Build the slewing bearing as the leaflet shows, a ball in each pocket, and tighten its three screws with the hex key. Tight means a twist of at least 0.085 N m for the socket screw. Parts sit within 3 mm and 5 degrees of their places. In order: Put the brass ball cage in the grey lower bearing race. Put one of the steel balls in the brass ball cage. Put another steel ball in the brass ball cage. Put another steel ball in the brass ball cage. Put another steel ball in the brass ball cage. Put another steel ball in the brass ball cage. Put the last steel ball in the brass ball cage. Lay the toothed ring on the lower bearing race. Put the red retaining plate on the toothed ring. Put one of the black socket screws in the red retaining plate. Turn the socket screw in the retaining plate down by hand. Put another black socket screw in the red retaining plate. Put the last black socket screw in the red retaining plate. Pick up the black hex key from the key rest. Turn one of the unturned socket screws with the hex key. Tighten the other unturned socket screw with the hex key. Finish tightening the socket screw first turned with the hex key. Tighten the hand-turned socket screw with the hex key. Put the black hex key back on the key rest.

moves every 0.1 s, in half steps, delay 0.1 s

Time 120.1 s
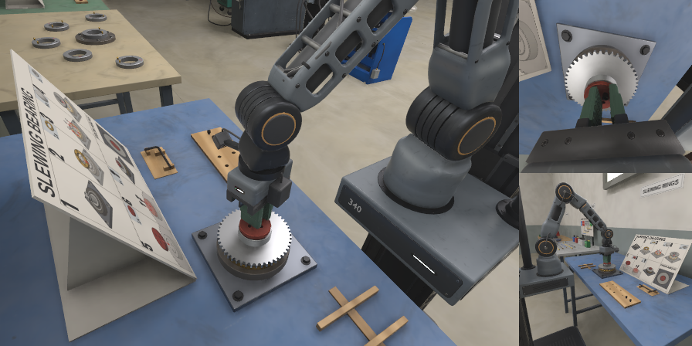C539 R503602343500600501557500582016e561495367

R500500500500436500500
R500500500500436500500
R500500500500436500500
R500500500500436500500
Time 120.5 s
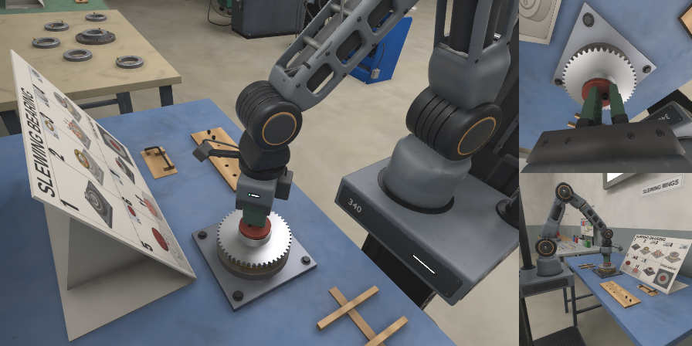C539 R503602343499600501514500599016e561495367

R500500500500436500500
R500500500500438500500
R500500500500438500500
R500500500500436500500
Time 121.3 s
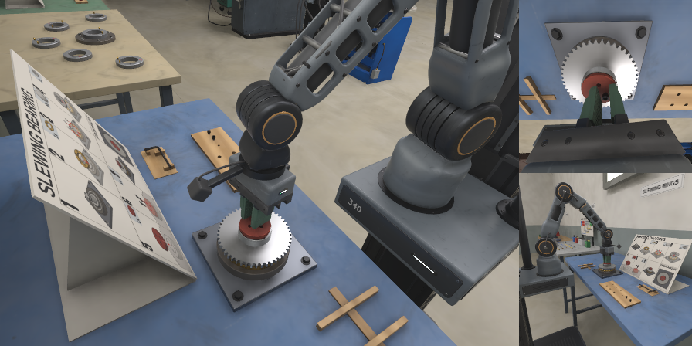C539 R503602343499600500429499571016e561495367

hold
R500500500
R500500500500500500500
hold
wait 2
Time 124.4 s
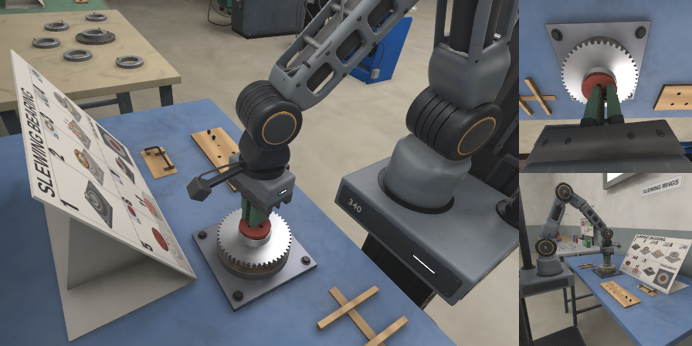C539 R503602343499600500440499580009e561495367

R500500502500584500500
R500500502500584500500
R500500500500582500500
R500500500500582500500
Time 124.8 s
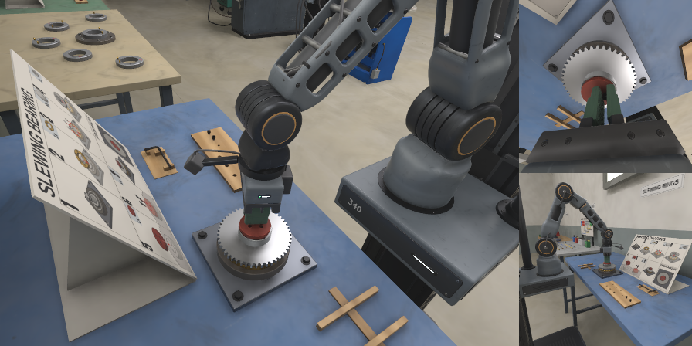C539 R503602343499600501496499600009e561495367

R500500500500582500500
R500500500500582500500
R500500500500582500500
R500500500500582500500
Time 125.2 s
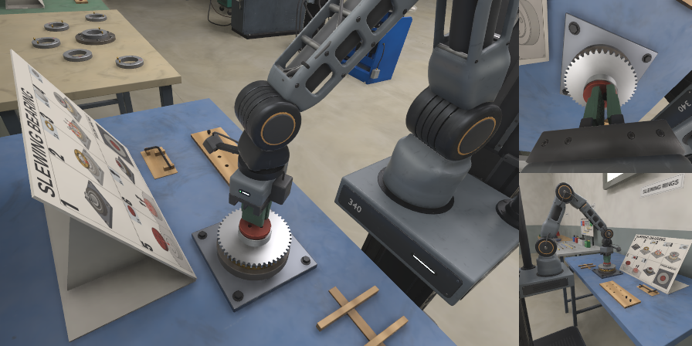C539 R503602343500600501552499585009e561495367

R500500500500582500500
R500500500500582500500
R500500500500582500500
R500500500500582500500
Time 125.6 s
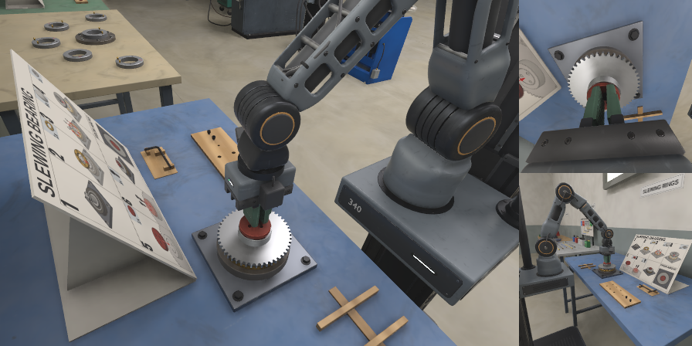C539 R503602343500600501591499541009e561496367

R500500500500582500500
R500500500500582500500
R500500500500582500500
R500500500500582500500
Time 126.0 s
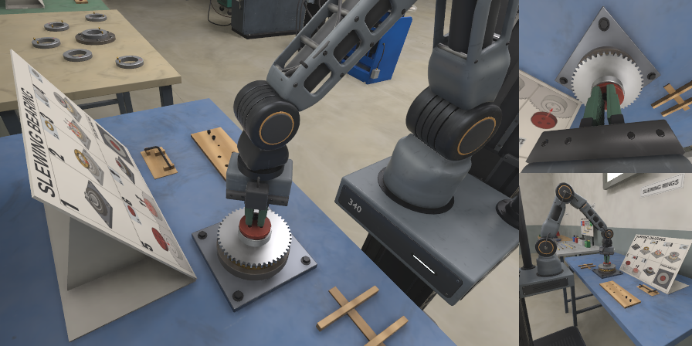C539 R503602343501600500599499483009e561496367

R500500500500572500500
R500500500500540500500
hold
hold
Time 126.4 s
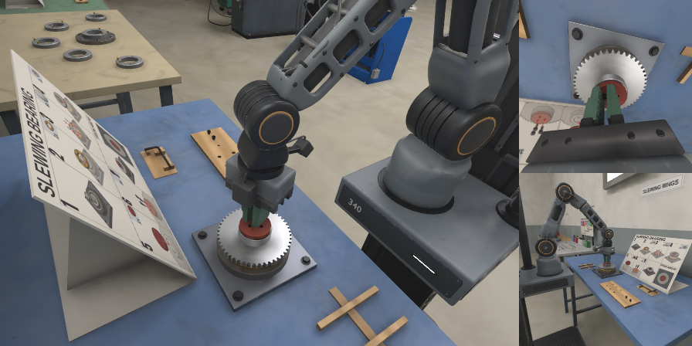C539 R503602343501600500580499440009e561496367

R500500500500500500507
hold
hold
hold
hold
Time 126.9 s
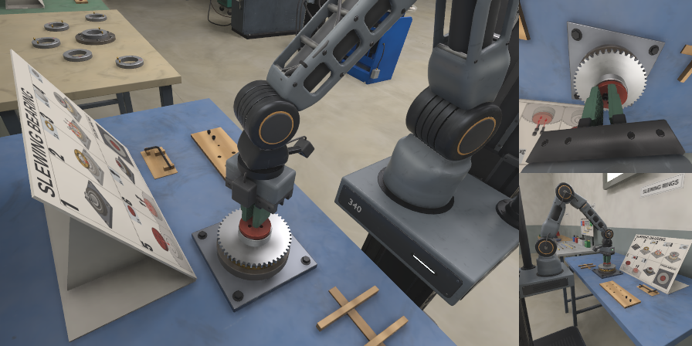C539 R503602343501600500580499440016e561496367

hold
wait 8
R500500500500490500500
R500500500500466500500
R500500500500446500500
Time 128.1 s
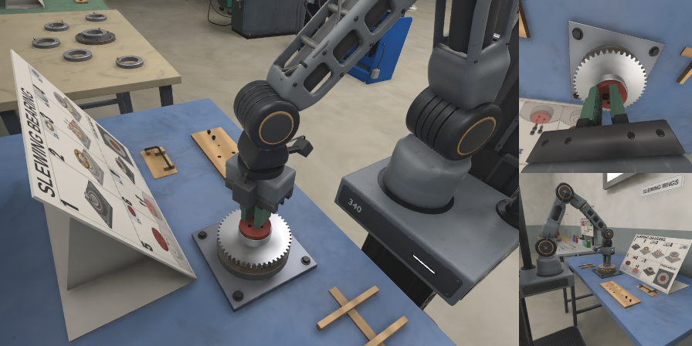C539 R503602343501600500583499444016e561496367

R500500500500438500500
R500500500500436500500
R500500500500436500500
R500500500500436500500
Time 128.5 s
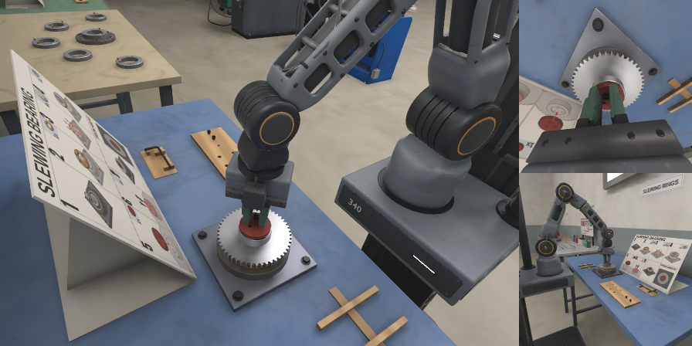C539 R503602343501600501599499486016e561496367

R500500500500436500500
R500500500500436500500
R498500500500436500500
R498500500500436500500
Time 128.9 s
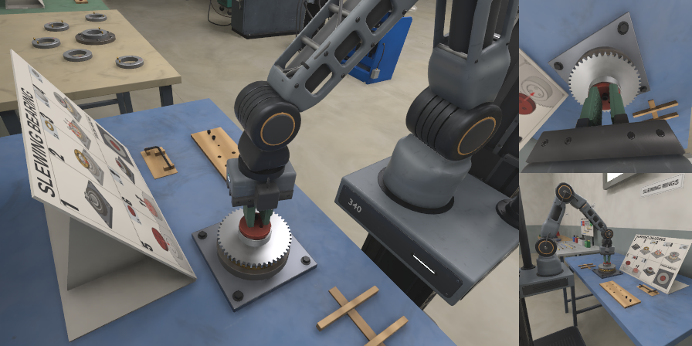C539 R503602343501600501595499532016e561496367

R500500500500436500500
R500500500500436500500
R500500500500436500500
R498500500500436500500
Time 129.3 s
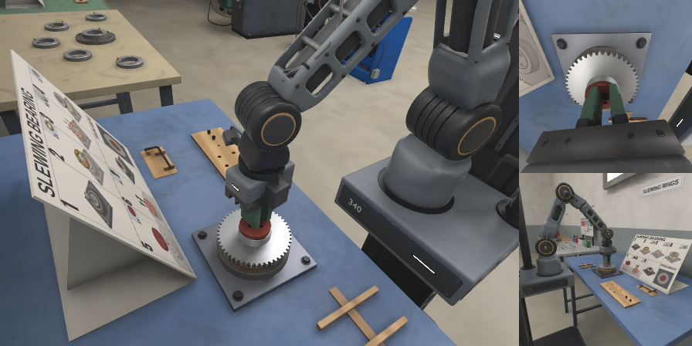C539 R503602343500600501570499571016e561496367

R500500500500436500500
R500498500500436500500
R500498500500438500500
R500500500500438500500
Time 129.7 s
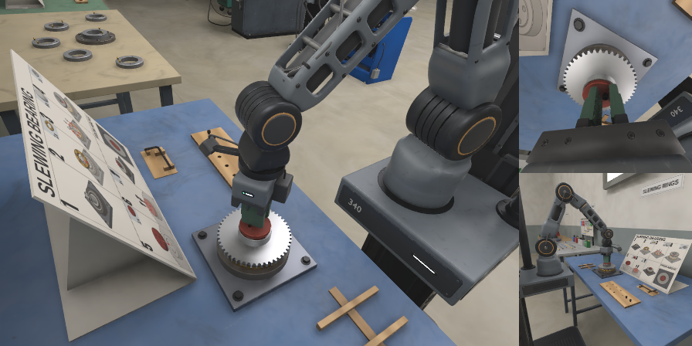C539 R503602343499600501531499595016e561495367

R500500500500436500500
R500500500500436500500
R500500500500436500500
R500500500500436500500
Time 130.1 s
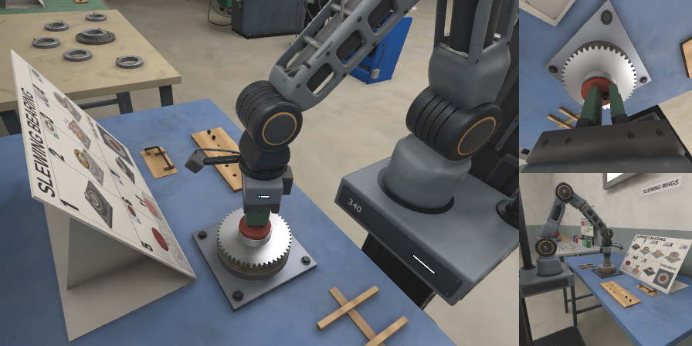C539 R503602343499600500486499599016e561495367

R500500500500436500500
R502500500500436500500
R502500500500436500500
R500500500500436500500
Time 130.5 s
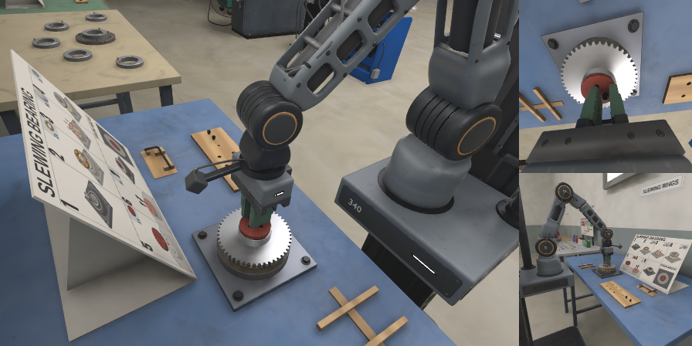C539 R503602343499600500442499582016e561495367

R500500500500446500500
R500500500500470500500
hold
hold
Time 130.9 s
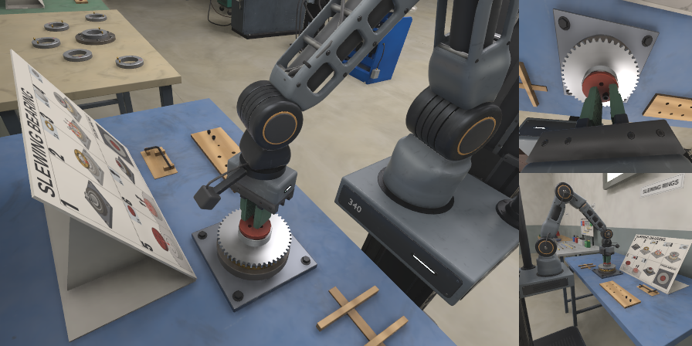C539 R503602343499600500420499560016e561495367

hold
hold
R498500500
hold
hold
hold
R500500500500500500497
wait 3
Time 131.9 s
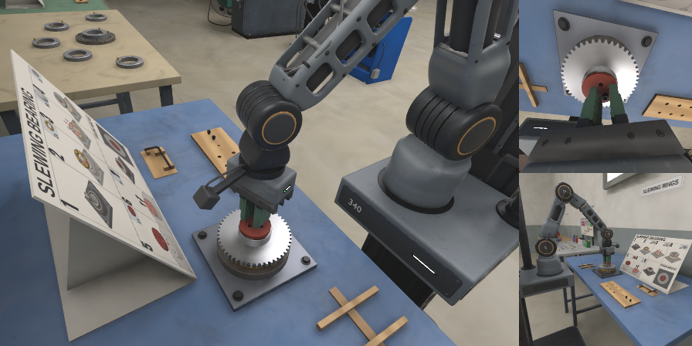C539 R503602343499600500420499560016e561495367

hold
R500500500500500500497
hold
R500500500500500500497
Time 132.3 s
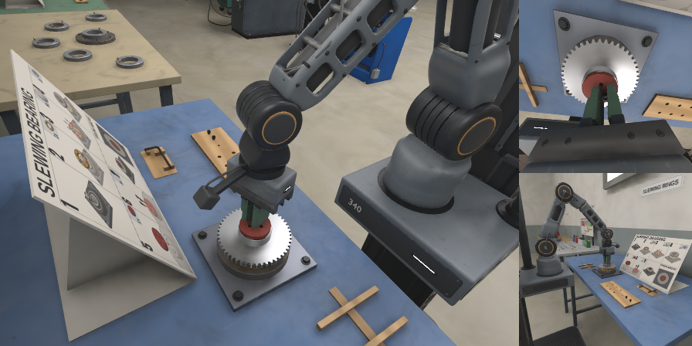C539 R503602343499600500420499560010e561495367

hold
hold
hold
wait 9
R500500500502508500500
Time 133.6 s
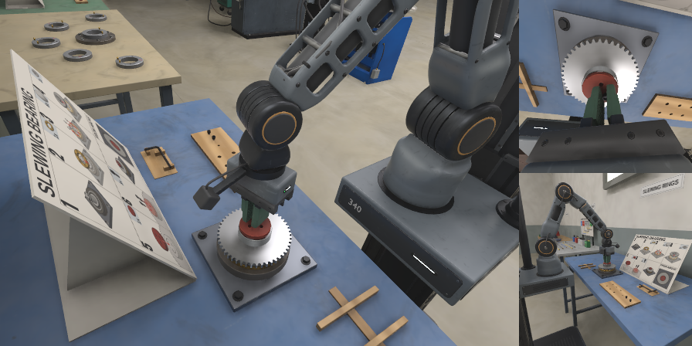C539 R503602343499600500420499560009e561495367

R500500500502526500500
R500500500500544500500
R500500500500544500500
R500500500500526500500
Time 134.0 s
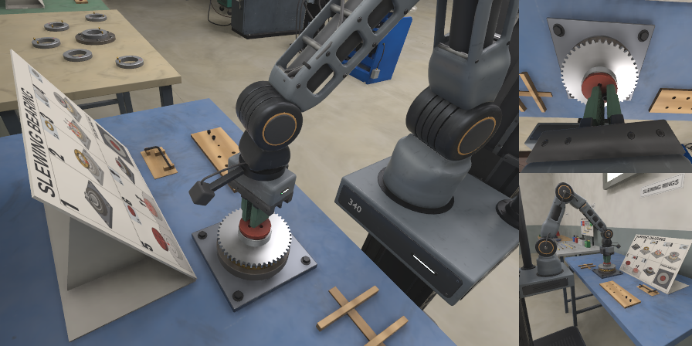C539 R503602343499600500432499573009e561495367

hold
hold
R500500500500498500507
hold
hold
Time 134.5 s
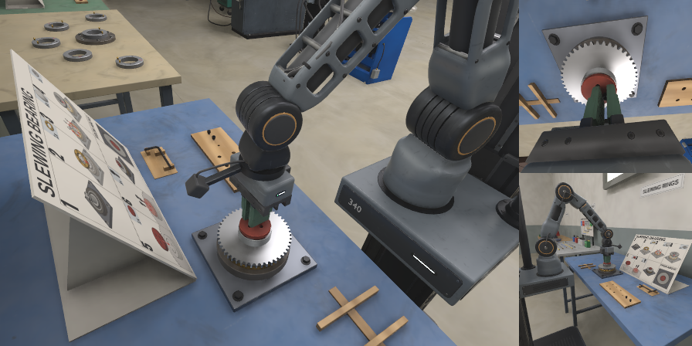C539 R503602343499600501440499580009e561495367

hold
hold
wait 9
R500482500500500500504
R500468502
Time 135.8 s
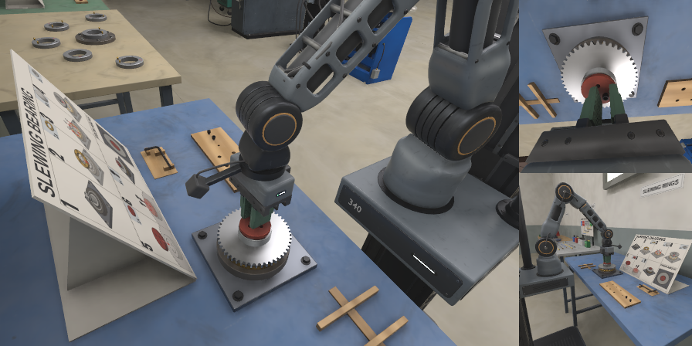C539 R503602343499600501440499580016e561495367

R497472514500502500500
R492488529500504500500
R480494557500506500500
R470494580500506500500
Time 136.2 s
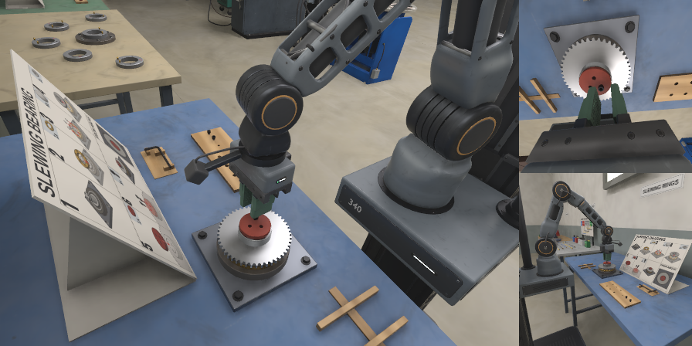C539 R502598346499600501441499581020e564494369

R463496598500506498500
R461502601500506498500
R463504594
R466506586
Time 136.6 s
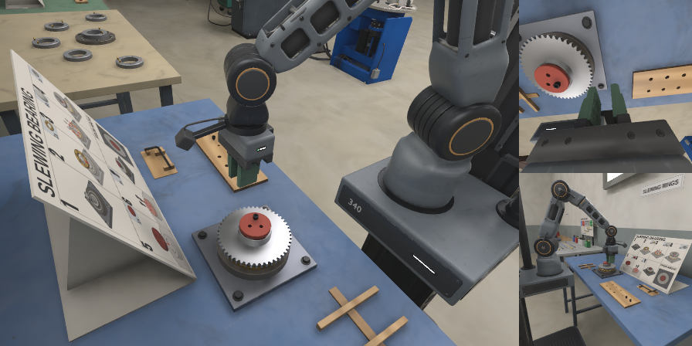C539 R495597365500600500445500583020e561495374

R468508584
R470512588
R469512590
R469512590
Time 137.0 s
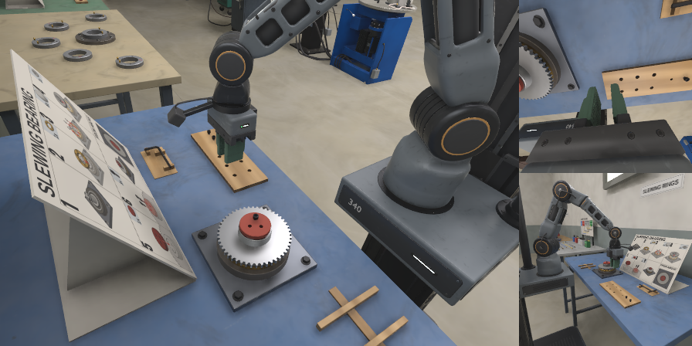C539 R488599383500600500445500584020e555497380

R469512590
R470516588
R468520584
R468522580
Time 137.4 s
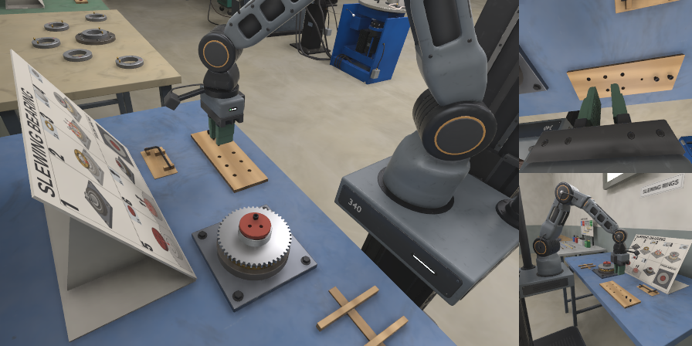C539 R482601402500600500445500584020e549501387

R471526574
R473530568
R476534560
R480536551500500500503
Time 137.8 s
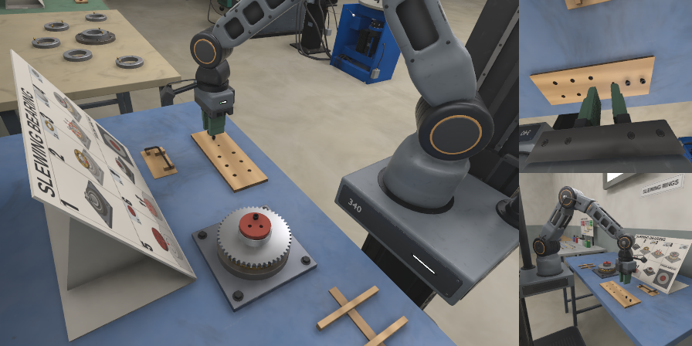C539 R476607417500600500445500584020e541508395

R489544535
R494548522
R497542510
R498526504502500502503
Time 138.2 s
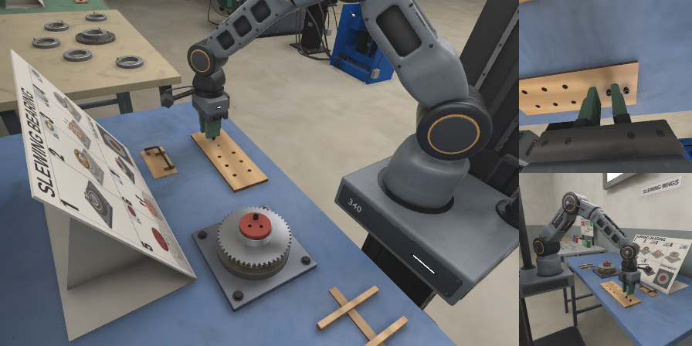C539 R473615426501600500445501584020e536515400

R500512500502500502503
R500504500500500500503
R500500500500500500503
R500500500500500500485
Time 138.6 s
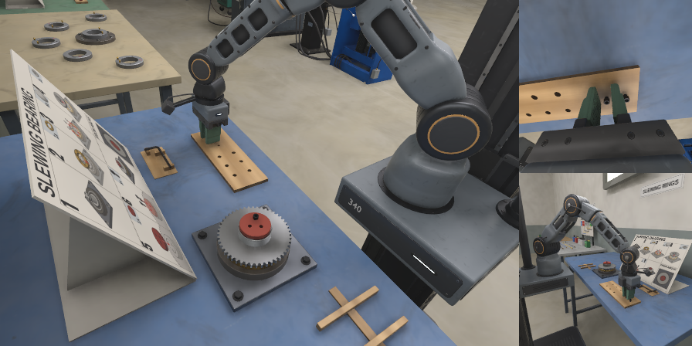C539 R473619426500600500445500584023e534517401

hold
hold
hold
hold
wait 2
